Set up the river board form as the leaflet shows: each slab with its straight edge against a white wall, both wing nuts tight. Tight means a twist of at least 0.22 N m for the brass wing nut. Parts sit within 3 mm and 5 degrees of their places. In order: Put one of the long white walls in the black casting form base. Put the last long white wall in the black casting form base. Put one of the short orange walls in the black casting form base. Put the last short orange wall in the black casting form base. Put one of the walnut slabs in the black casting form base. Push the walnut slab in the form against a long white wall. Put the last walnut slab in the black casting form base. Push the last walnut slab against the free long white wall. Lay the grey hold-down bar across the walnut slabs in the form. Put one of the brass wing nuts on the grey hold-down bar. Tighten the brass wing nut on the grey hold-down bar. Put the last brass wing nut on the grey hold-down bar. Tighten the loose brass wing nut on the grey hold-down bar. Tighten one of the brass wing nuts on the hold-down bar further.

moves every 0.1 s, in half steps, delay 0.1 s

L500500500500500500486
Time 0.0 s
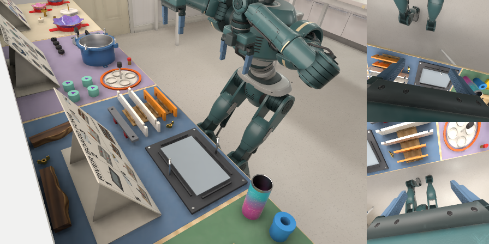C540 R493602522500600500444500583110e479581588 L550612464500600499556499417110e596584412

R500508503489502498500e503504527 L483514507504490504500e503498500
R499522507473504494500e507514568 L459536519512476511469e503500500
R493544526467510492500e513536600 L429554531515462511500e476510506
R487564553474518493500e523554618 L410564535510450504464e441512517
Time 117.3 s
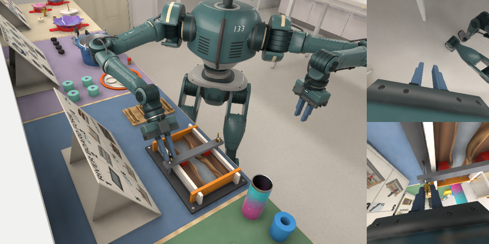C540 R497659392538572441584500554015e429612482 L610643433499600500462499592023e673598474

hold
R500504500
hold
hold
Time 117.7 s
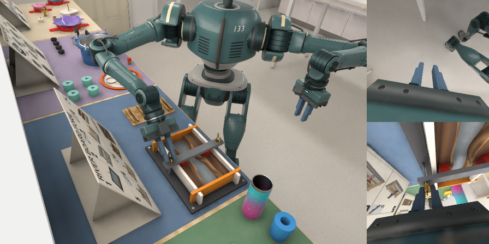C540 R497660392538571441584500554015e429612482 L610643433499600500462499592023e673598474

R500500503500500500514
R500500503500500500508
hold
hold
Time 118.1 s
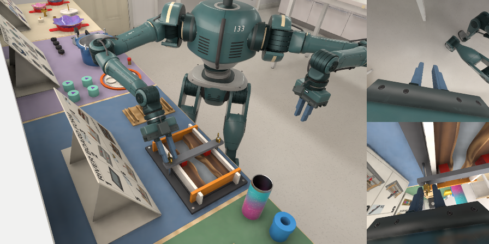C540 R497660393538571441584500554023e429612482 L610643433499600500462499593023e673598474

R499498499503500503505
R499496499518500510500
R500492500532500521500
R501488501541500526500
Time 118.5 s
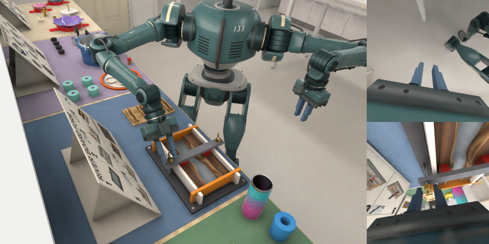C540 R496659392532581450584500554028e432609478 L610643433500600500462499592023e672598474

R499488504544500529500
R499488504544500529500
R499490504544500529506
R499490504544500529500
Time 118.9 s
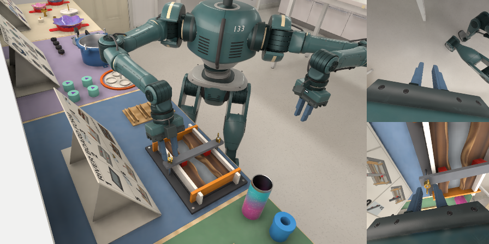C540 R496657393513597480584500554028e446601465 L610643433500600500462500593023e672598474

R496490502540500528516
R483492492527500518500
R465496479
R455498473
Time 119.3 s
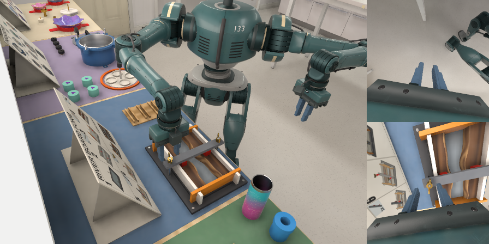C540 R492655391500600500584500554044e459598458 L610643433499600500462499593023e673598474

R457502473
R475514483
R490524496
R494520513499492501500
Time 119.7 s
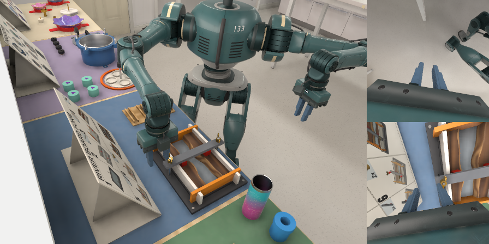C540 R487657388500600500584500554044e459600458 L610643433499600500462499593023e673598474

R493508523500484500500
R503502527500480500500
R517500526500478500500
R529500515500478500500
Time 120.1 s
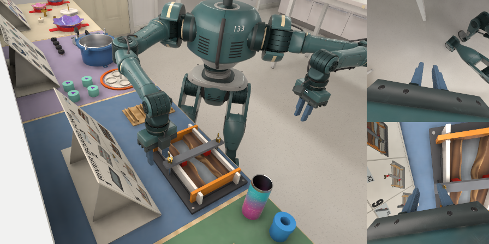C540 R487659393500600499576501565043e454600460 L610643433499600500462499592023e673598474

R540500503500478500500
R543500491500476500500
R537500480501476499500
R532500470501478499500
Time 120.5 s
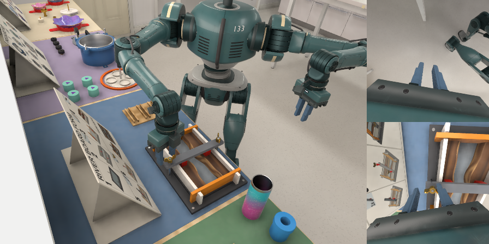C540 R494659392500600500564500577044e460600458 L610643433500600500462499592023e672598474

R525500463500478500500
R508500461499478499500
R490500464499478499500
R476500476500478500500
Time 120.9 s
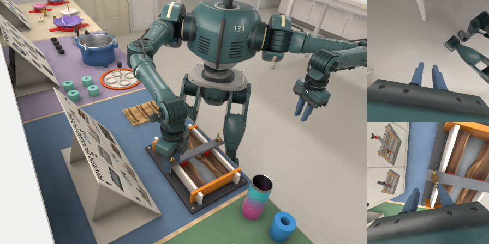C540 R497659384501600500550500586044e470601454 L610643433499600500462500592023e673598474

R470502492499478501500
R466502505499478501500
R467502510500478500500
R471500520500478500500
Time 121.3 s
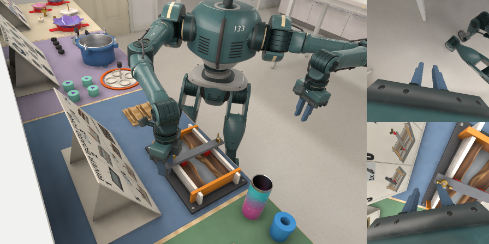C540 R491659384501600500536500593044e467601455 L610643433499600500462499592023e673598474

R486500531500478500500
R503500535500478500500
R519500533501478501500
R534500522501478501500
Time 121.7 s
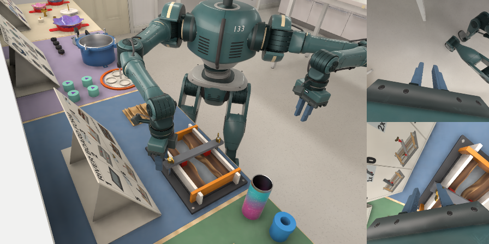C540 R491659390501600499520501598044e458600458 L610643433499600500462499593023e673598474

R543500509500478500500
R547502499500476500500
R546502493501478499500
R536502481501478499500
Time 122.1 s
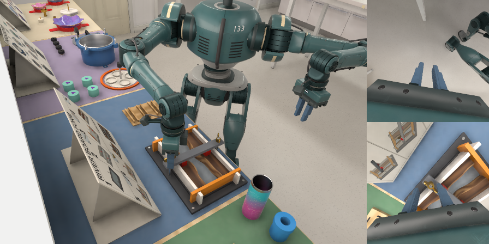C540 R500659390501600500503500600044e463601456 L610643433499600500462499592023e673598474

R520500469500478500500
R502500464500478500500
R490498467500480500500
R487498478499486501500
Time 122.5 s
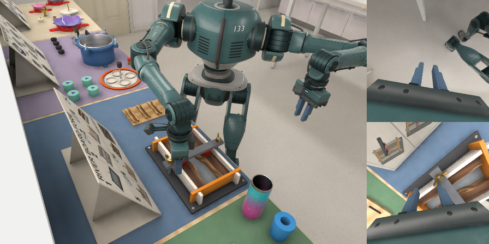C540 R501659384501600501487499599044e473601454 L610643433499600500462499592023e673598474

hold
R496500499
hold
R496500499500500500500
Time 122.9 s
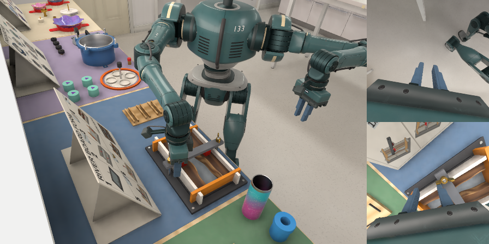C540 R501659383500600500485500599044e474601453 L610643433499600500462499593023e673598474

R487500496500492500500
R477502496500484500500
R467502500500478500500
R465500509500478500500
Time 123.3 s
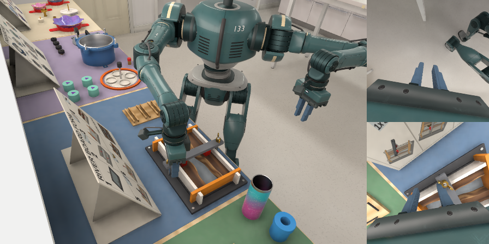C540 R497659382501600500475500597044e472602454 L610643433499600500462499592023e673598474

R474500523500478500500
R488500532500478500500
R502500537500476500500
R522500533500476500500
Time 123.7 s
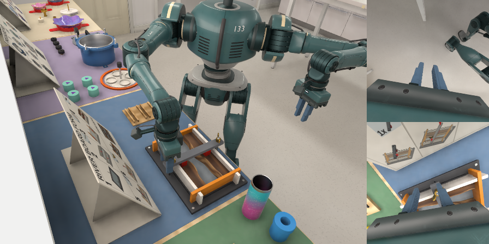C540 R494659388501600499459501591044e462601457 L610643433499600500462499593023e673598474

R534500528501478501500
R541500523503478500500
R543500512501478499500
R541500496501478499500
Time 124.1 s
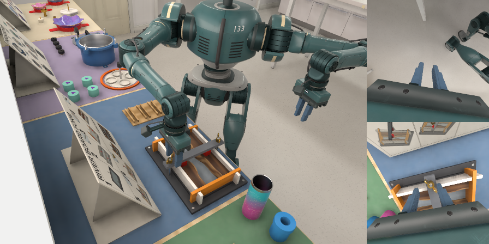C540 R502659392500600500445500583044e462601457 L610643433499600500462499592023e673598474

R533500481500478500500
R524500473500478500500
R508500470500478500500
R488500471500478500500
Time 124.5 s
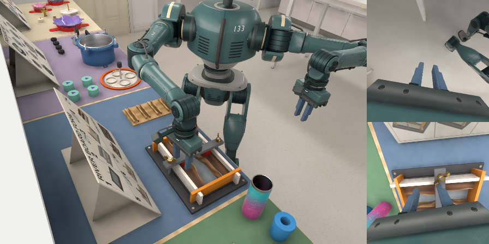C540 R506659388500600501432500573044e471601454 L610643433499600500462499592023e673598474

R476500476499478499500
R472500480499478499500
R467500492499478501500
R466502508499478501500
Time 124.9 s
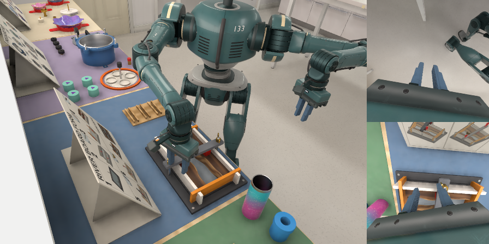C540 R501659384501600501421500561044e472602454 L610643433499600500462499593023e673598474

R473502524500478500500
R482502535500478500500
R497502540500478500500
R511500539501478501500
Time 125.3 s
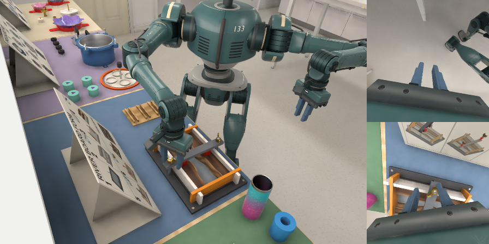C540 R498659390501600500412501547044e462601457 L610643433499600500462499593023e673598474

R525500538501478501500
R534498534500478500500
R538498518501478499500
R538500499501478499500
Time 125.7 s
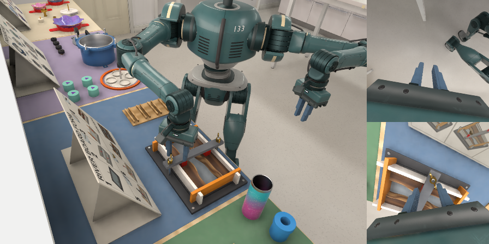C540 R504659396500600500405500532044e460601458 L610643433499600500462499593023e672598474

R530502484501478499500
R518500473500478500500
R504500469500478500500
R495500469500478500500
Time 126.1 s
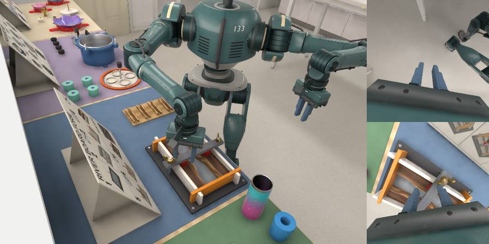C540 R508659392500600501401500516044e467602455 L610643433499600500462500592023e673598474

R484500473500478500500
R472500480500478500500
R464500498500478500500
R462500512499478501500
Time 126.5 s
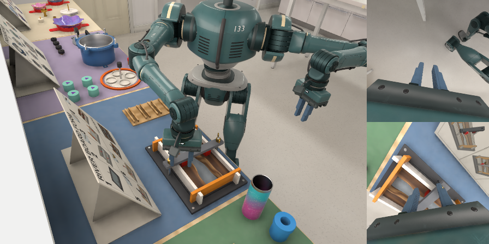C540 R504659389501600501400501499043e468602455 L610643433499600500462499592023e673598474

R467500524499486501500
R478502531
R490506523
R496512513501500501492
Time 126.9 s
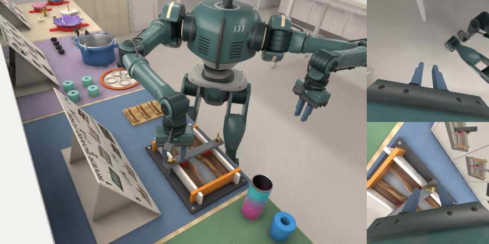C540 R499660393500600500400500493044e460602458 L610643433499600500462499593023e672598474

R492512503
R484506499
hold
R496500499
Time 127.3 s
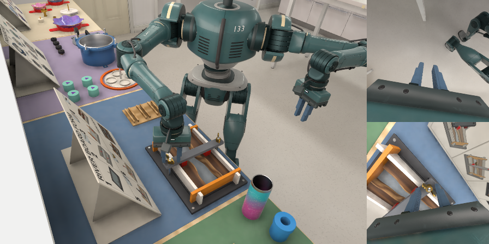C540 R497661394500600501400500493036e458602458 L610643433499600500462499593023e673598474

R500500500500502500464
hold
hold
hold
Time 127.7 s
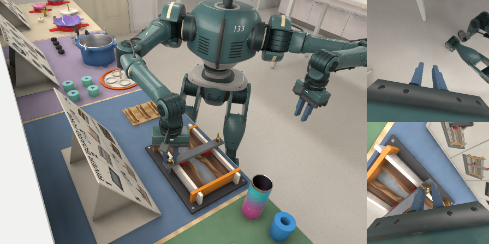C540 R497661394500600501400500494015e458602458 L610643433499600500462499593023e672598474

hold
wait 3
R504500498500540500500
R504500498500584500500
R503498497499602499500
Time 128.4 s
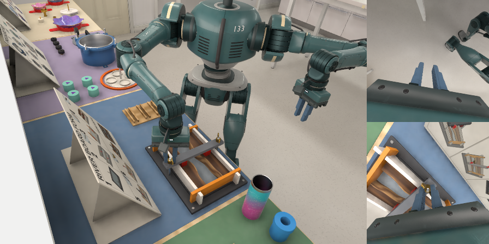C540 R497661394500600501401500513015e458602458 L610643433499600500462499593023e672598474

R501498499499604499500e497492500
R501500499500604500500
R500500497500606500500
R499500499500606500500
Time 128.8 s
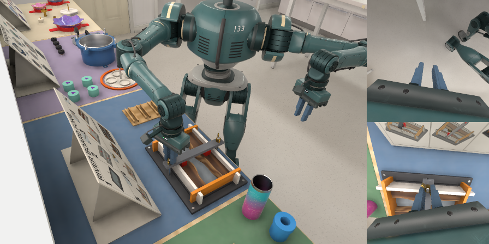C540 R497661393500600501436500577015e459602458 L610643433499600500462499592023e673598474

R500500500500600500500
R500500500500470500500
hold
hold
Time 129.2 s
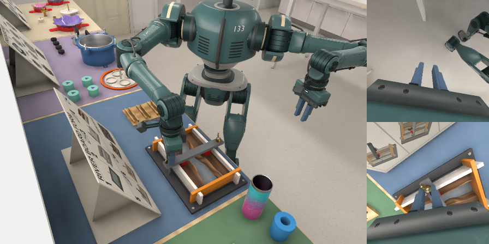C540 R497661393501600500455500589015e458602458 L610643433499600500462499592023e673598474

hold
hold
R500500500500498500516
hold
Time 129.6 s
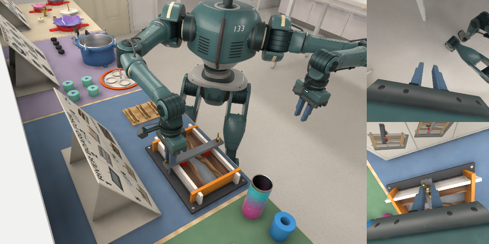C540 R497661393501600501450500586015e459602458 L610643433499600500462499592023e673598474

hold
hold
hold
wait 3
R501472501500498500500
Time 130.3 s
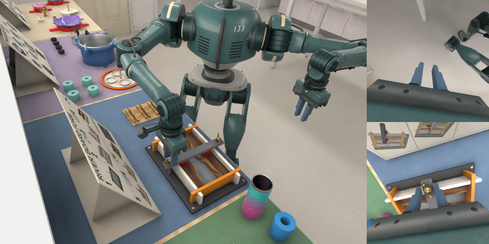C540 R497661393501600501449500586031e459602458 L610643433499600500462499592023e673598474

R509448508500494500500
R541456529500480500500
R575482548500466500505
R592496556500456500500
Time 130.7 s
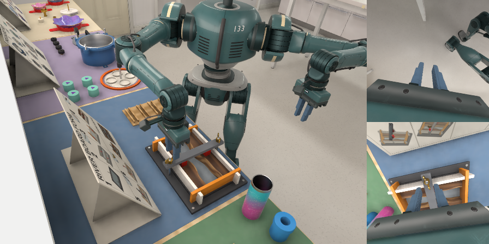C540 R503654397501600501440500580031e458598458 L610643433499600500462499592023e673598474

R597498557500454500500
R597498560500454500497
R597498563500454500500
R588500557500458500500
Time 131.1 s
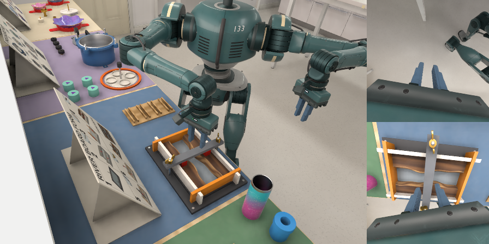C540 R523653410500600500417500556033e465597456 L610643433499600500462499592023e673598474

R575502548501464501500
R553506534500474500500
R532508521500486500500
R516508509500494500500
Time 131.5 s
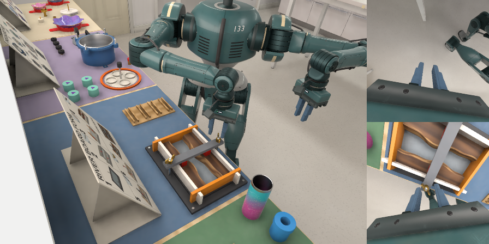C540 R538654419500600500406500535033e471598454 L610643433499600500462499592023e673598474

R506504503
hold
R500500500
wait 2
R500516500501496499500
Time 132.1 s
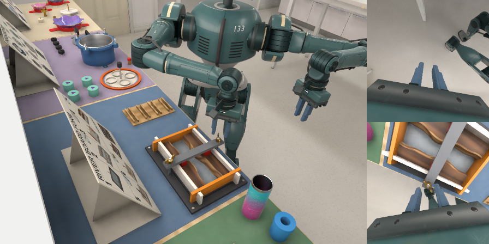C540 R539655420500600500406500533033e472598454 L610643433499600500462499593023e673598474

R499530501501492499500
R497534500
R497528500
R499516499
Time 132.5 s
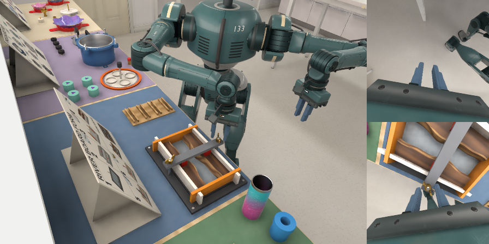C540 R539660420500600501405500530033e471601454 L610643433499600500462499592023e673598474

R500506500
hold
R500500500500500500467
hold
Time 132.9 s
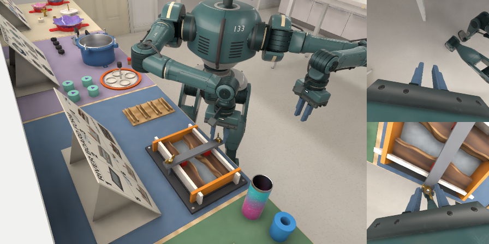C540 R539662420500600501405500530033e472602454 L610643433499600500462499592023e673598474

hold
hold
hold
hold
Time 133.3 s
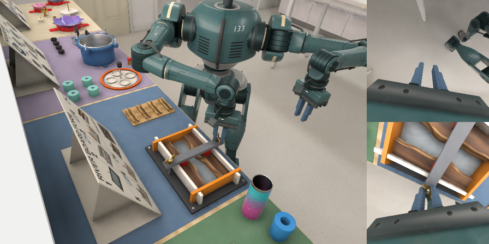C540 R539662420500600501405500530015e472602454 L610643433499600500462499592023e673598474

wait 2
R499500501500532500500
R499500501500564500500
R499500501500580500500
R497498500500578500500
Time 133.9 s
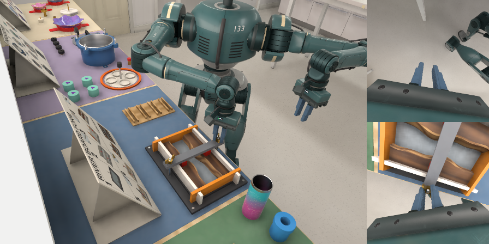C540 R539662420501600500417500556015e471602454 L610643433499600500462499592023e673598474

R499498499500556500500
R499498499501534501500
R499498499501522501500
R500498500500520500500
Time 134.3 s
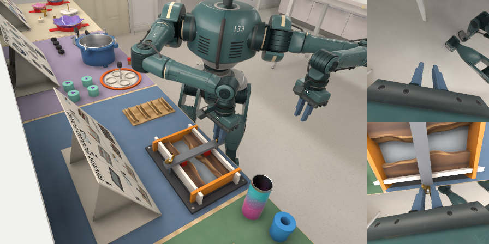C540 R539662420501600501442500582015e472602454 L610643433499600500462499592023e673598474

R500498500500518500500
R500498500500518500500
R500498500500516500500
R500498500500512500500
